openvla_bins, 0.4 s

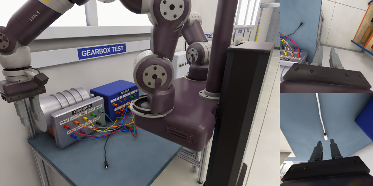R 100 40 1274, 10 69 71, -98 -8 21, 28. L -320 75 512, 1 93 36, -61 29 -74, 25. Base. Camera 1431, 0 -93 -36

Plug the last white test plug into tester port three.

131 131 130 130 130 129 75 128 128 128 128 128 128 68 128 128 128
